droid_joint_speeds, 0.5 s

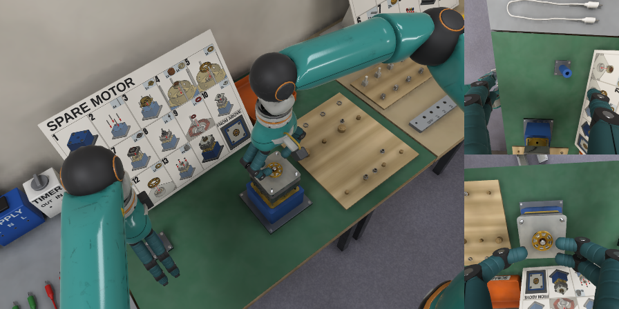R joints 134 49 -78 87 109 -96 -8, 523 -49 157, 0 0 -100, 24 97 0, 35, tips 0 -27 131, 12 25 131, -12 25 131. L joints 132 64 -82 74 -73 101 25, 596 225 172, 0 0 -100, 97 -25 0, 126, tips 0 76 146, 12 -74 147, -12 -74 147. Torso joints 357. Base. Camera 277 262 778, 44 -36 -82, -75 -65 -11

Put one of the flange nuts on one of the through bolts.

[0.00, 0.04, 0.01, 0.05, 0.01, -0.01, 0.06, 0.74, 0.000, 0.006, -0.002, 0.000, -0.005, -0.001, 0.000, -0.004, -0.001, 0.00, 0.00, 0.00, 0.00, 0.00, 0.00, 0.00, 0.00, 0.000, 0.000, 0.000, 0.000, 0.000, 0.000, 0.000, 0.000, 0.000, 0.000, 0.000, 0.000, 0.000]
